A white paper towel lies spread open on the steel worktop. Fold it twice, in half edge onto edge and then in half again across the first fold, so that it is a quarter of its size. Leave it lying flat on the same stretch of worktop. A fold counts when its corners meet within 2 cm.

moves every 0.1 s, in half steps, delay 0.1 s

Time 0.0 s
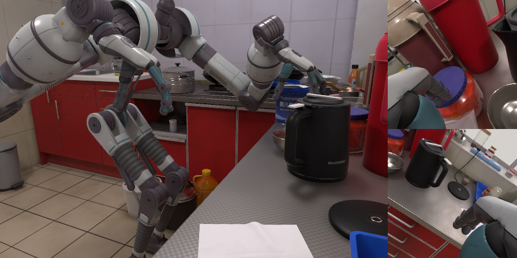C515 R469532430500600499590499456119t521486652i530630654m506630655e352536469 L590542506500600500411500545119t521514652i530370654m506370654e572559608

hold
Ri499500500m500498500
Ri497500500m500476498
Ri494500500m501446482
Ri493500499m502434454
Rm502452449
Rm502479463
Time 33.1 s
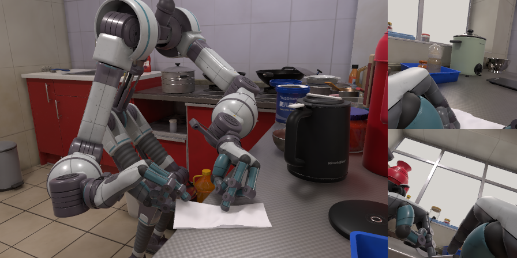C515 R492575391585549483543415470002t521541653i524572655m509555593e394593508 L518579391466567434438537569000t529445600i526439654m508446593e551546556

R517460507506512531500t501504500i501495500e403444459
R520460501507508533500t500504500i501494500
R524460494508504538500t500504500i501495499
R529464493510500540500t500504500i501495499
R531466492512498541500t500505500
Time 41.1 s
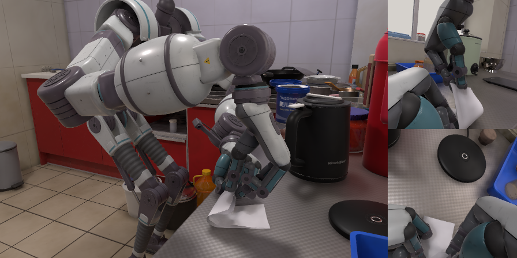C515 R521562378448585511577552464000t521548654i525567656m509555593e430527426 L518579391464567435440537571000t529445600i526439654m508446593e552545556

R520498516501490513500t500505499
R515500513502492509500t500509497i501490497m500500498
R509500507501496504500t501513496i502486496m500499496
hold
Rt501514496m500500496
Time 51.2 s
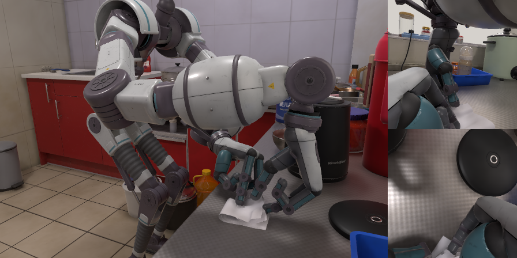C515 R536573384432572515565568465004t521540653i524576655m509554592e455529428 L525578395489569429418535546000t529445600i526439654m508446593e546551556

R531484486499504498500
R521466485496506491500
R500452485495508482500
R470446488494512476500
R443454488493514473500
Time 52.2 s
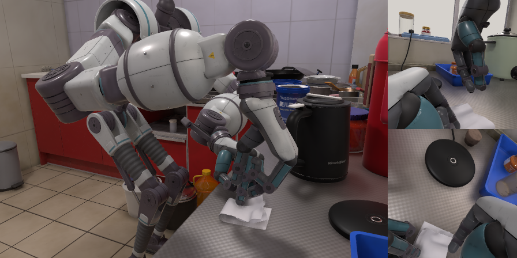C515 R523561379457589516574545450005t521540653i524576654m509555593e425523425 L525578395489569429418535546000t529445600i526439654m508446593e546551556

R444514514500504494500
R462508508 L500500500
Le503492497
hold
R502502499 L504502499
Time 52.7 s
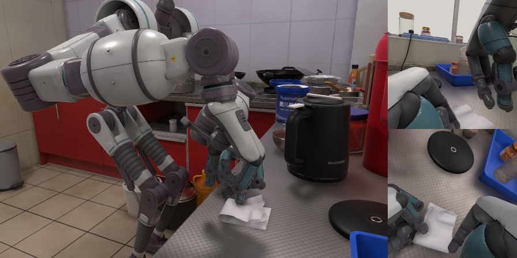C515 R512563382461591516574541448005t521540653i524576654m509555593e408517426 L525578395489569428418535546000t529445600i526439654m508446593e547550556

R500502500500500500500 L500502500
hold
hold
L500498500
hold
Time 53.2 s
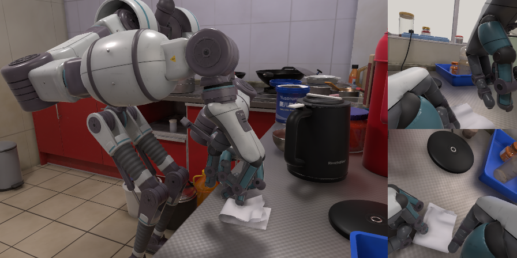C515 R512563382461591516574541448005t521540653i524576654m509555593e408517426 L525578395489569429418535546000t529445600i526439654m508446593e547550556

hold
hold
R506514516
R510530530
R511540534
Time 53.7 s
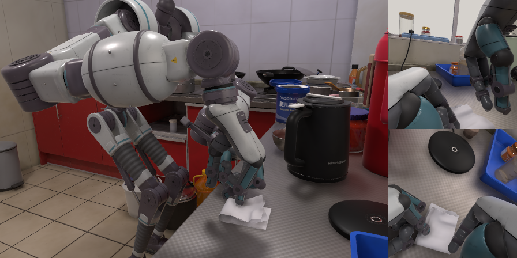C515 R513566385461591516574541448005t521540653i524576654m509555593e408518426 L525578395489569429418535546000t529445600i526439654m508446593e547550556

R507538527
R504536516
R500530506
R499518502
R500504500
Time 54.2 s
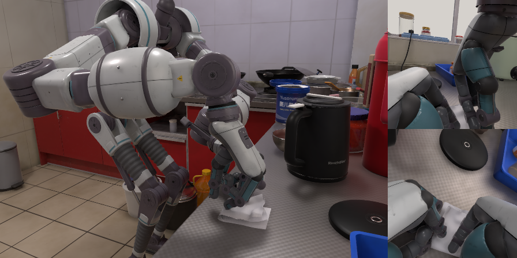C515 R514574388461591516574542448005t521540653i524576654m509555593e408521427 L525578395489569429418535546000t529445600i526439654m508446593e547550556

R501488498
R498480493
R494478478
R490486462
R491500466
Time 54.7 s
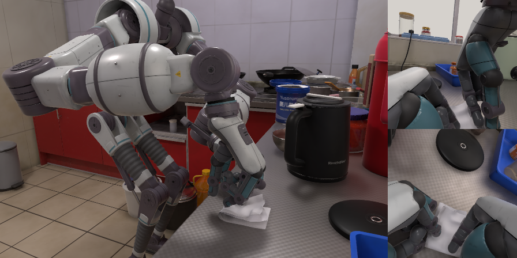C515 R513570384461591516574541448005t521540653i524576654m509555593e408520427 L525578395489569428418535546000t529445600i526439654m508446593e547550556

R494514484
R499520498
R500518500 L500498500
R500512500 L500488500
L498480501
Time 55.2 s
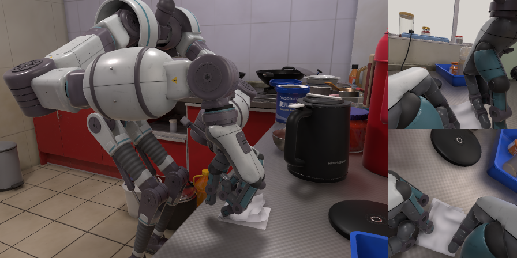C515 R512574382461591516574542448005t521540653i524576654m509555593e408521427 L525578395489569429418535546000t529445600i526439654m508446593e547550556

L483480508
L469488516
L471502515e499506504
L483514508e499504502
L496520501e496506501
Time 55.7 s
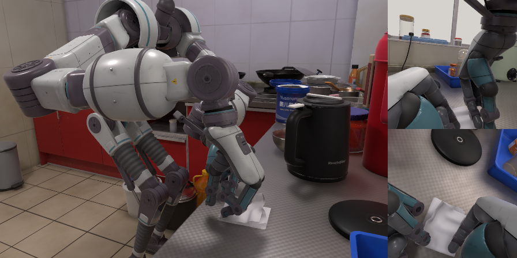C515 R512574382461591516574541448005t521540653i524576654m509555593e408521427 L520576398490569428418535546000t529445600i526439654m508446593e547550556

L498520499
R500500500 L500512500
R500498500 L500504500
R500488500 L500488500
R502474499 L499474502
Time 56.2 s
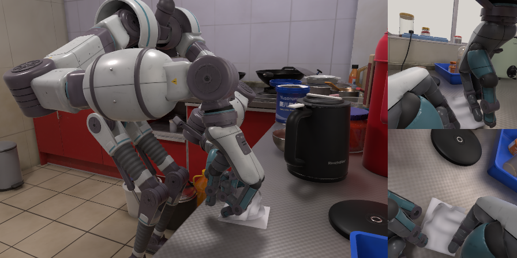C515 R512573382461591516574541448005t521540653i524576654m509555593e408521427 L520578398489569428418535546000t529445600i526439654m508446593e546552557

R509458490 L498460514
R515448481 L496456528e529488514
R523450475 L496456538
R524462473 L497466541
R515480481 L497480526
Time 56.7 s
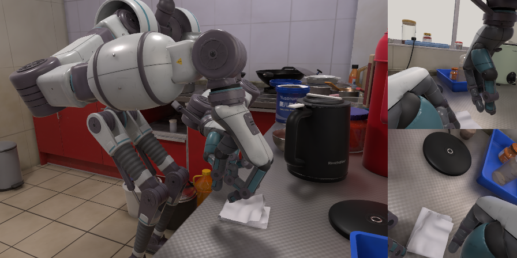C515 R516562377461591517574541448005t521540653i524576654m509555593e415521425 L519568405489569428418535546000t529445600i526439654m508446593e552550561

L497494510
hold
hold
hold
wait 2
L501500498
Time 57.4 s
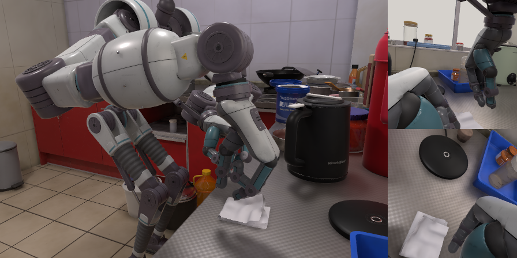C515 R517561377461591516574541448005t521540653i524576654m509555593e416521425 L519567406489569428418535546000t529445600i526439654m508446593e553550561

hold
hold
hold
R510502501 L520502481502494499500e492486483
R521508500 L541506457505488497500e481478464
R534516499 L556510441505486495500e476468450
